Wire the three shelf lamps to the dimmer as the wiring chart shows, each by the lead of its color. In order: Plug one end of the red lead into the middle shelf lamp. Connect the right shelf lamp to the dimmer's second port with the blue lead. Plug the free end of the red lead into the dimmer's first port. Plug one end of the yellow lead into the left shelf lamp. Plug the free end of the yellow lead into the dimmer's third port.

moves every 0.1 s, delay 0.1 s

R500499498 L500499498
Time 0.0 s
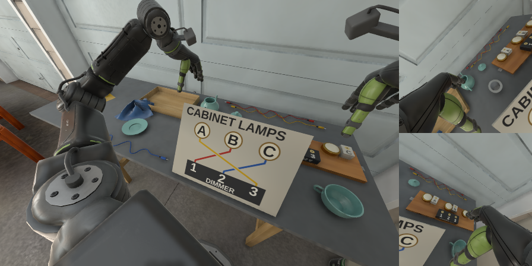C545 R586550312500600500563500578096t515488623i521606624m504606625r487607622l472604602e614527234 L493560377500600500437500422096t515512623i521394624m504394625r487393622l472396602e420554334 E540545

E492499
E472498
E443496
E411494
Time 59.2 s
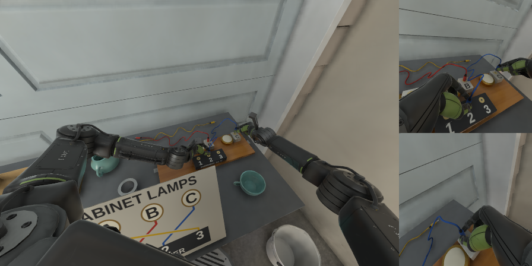C546 R554641392436565541560510579000t513537624i516559625m507544566r490542559l478541554e590586282 L512640354570570513522496402000t513465624i517443626m507456566r490458559l478460554e414578315 E517546

hold
R500499498 L501500499
R500500497 L501501499
L501501499
R500500497 L500501499
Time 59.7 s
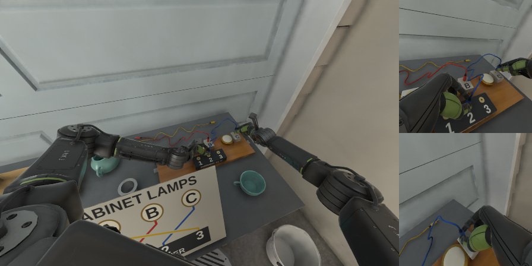C546 R554641392436565541560510579000t513537624i516559625m507544566r490542559l478541554e590586282 L512641354570570513522496402000t513465624i517443626m507456566r490458559l478460554e414578315 E517546

R500500498
hold
hold
hold
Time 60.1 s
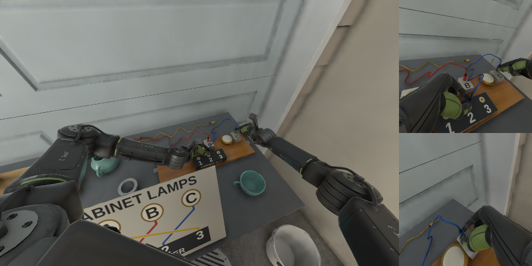C546 R554642392436565541560510579000t513537624i516559625m507544566r490542559l478541554e590587282 L512641354570570513522496402000t513465624i517443626m507456566r490458559l478460554e414579315 E517546

hold
hold
L501500498
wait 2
L500500499
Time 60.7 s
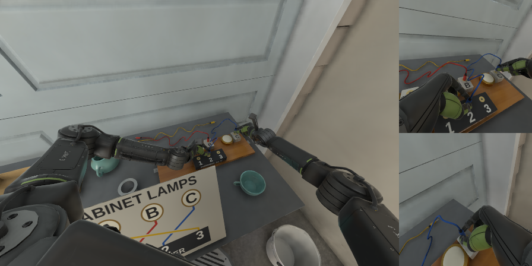C546 R554642392436565541560510579000t513537624i516559625m507544566r490542559l478541554e590587282 L512641354570570513522496402000t513465624i517443626m507456566r490458559l478460554e414579315 E517546

hold
Lt502493498i501508497
R500500498t501508498i500494499m500501499r500500499 L501501499t501491498i501511496m500500499r500500499l501499499
R500502498l500500499 L501503499t501492498i501509497m500500498r500499498l500499498
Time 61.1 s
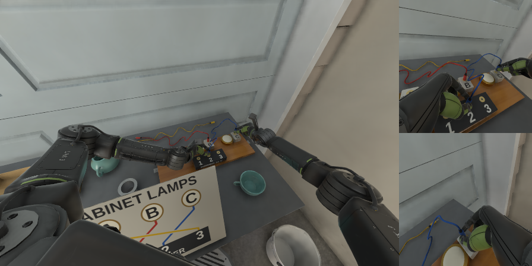C546 R554642392436565541560510579000t513537624i516559625m507544566r490542559l478541554e590587282 L512641354570570513522496402000t513465624i517444626m507456566r490458559l478460554e414579314 E517546

R500504498i501493498 L501504499t501490498
R499504497r500500499 L501505499t501488497i501510497m500500498r500499498
R499504498t502508498i502491497m500500499l500501499 L501504499t501487496i502512496e501507498
Rt501507498i501493498r500500499 Lt501490497i502510497e500508497
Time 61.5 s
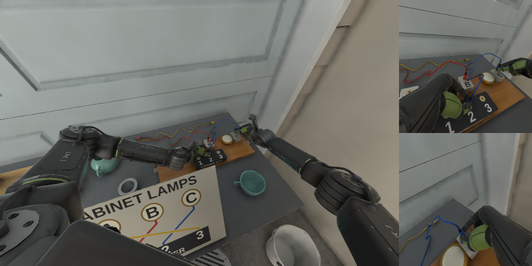C546 R554643392436565541560510579000t513538624i516559625m507545565r490542558l478541553e589587282 L512642355570570513522497402000t514465625i516444626m507456564r490457557l478459552e414581314 E517546

Rt500503499i500498499l501500500 Lt500497499i501503499m500500501
Rt499499500i499502500m500500501r500500501l500499501 L501503499t500501500i500499500r500500501
Rt499497500i499504500r500500501 Lt500503500i499497500
Rt499495500i499505500 Lt500505500i499495500
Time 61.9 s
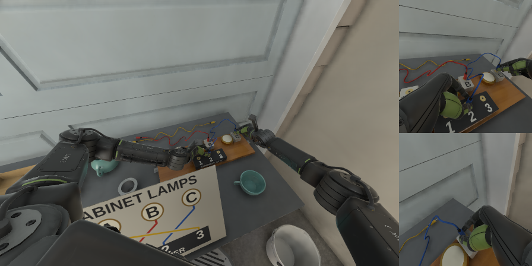C546 R555643392436565541560510579001t513536624i516560625m507545565r490542558l478541553e589587282 L512643355570570513522496402002t514466625i517442626m507456565r490457557l478459552e414582314 E517546

Rt500496500 Lt501505499i499494499m500502503r500502503l500500502
Rt501496500i500501500m500500502r500500502l501500502 Lt501503499m500502504r500501504l500500503
Rm499501503r500498503l501499504 Lt501500500i499498500m500502504r500500504l501502505
Rt502498500i500501500m499499506r500498504 Lt501500500i499499500m500501504r500501505l500501503
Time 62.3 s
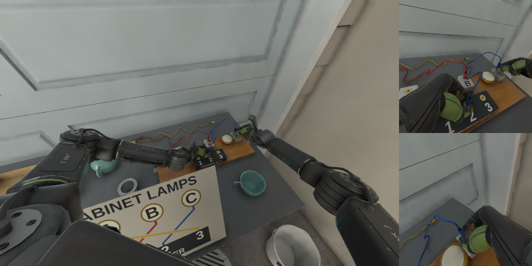C546 R554644392436565541560510579008t513531624i515564625m507545567r490542560l478540554e589587282 L512643354570570513522496402009t515471624i516437625m507457568r490458561l478459554e414582313 E517546

R500497499i499500500r500498503l500499504 L501498500m500500502l500500502
R499496499t501499500m500499504r500499503l500500502 L502496500m500500502r500501503l500500502
R499492499l500500502 L502492499m500500502
R500488498m500500502r500500502 L501488498
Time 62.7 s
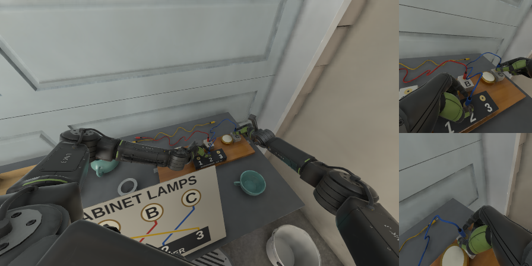C546 R554643392436565541560510579009t515530624i515564626m506544572r490540564l478539558e589587282 L512642354570570513522496402009t515471624i515436625m507458571r490459565l478460558e414581314 E517546

R500486497 L500487499m499499502
R500489497r500501501 L500489499l501500501
R500493498
L501497499m500499501l501501501
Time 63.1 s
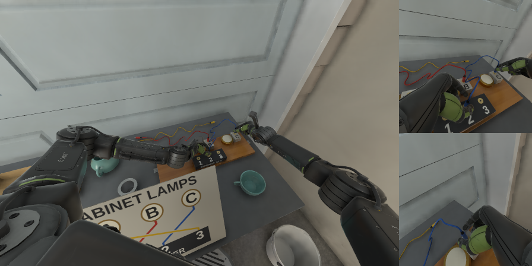C546 R554638392436565541560510579009t515530624i515564625m506543574r490540566l478539559e591585282 L512638354570570513522496402009t515471624i515436625m506458573r490459566l478460559e413579314 E517546

Lm500499501
hold
Rt500501500i500499500 L500499499t499499500i500501500
R500497500t501506499i501494499 L499499500t500496499i501505499l500500499
R501497503t500505500i501495500 L498499501t500496500i501504500l500499500
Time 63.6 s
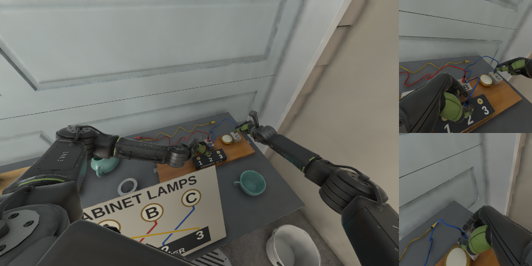C546 R554638393436565541560510579006t515531624i515562625m506543574r490540566l478539559e591585282 L512638355570570513522496402007t515469624i515437625m506457574r490459566l479461559e413579314 E517546

Rt500504500i501496500 Li500504500l500499500
R500498500t499503500i500496500 Lt500498501i500503501l500500501
Rt500501500i500499500 L500499499t500497500i500504500l500501500
Rt501506498i501494498m500500499r500500499 Lt499496500i500504500
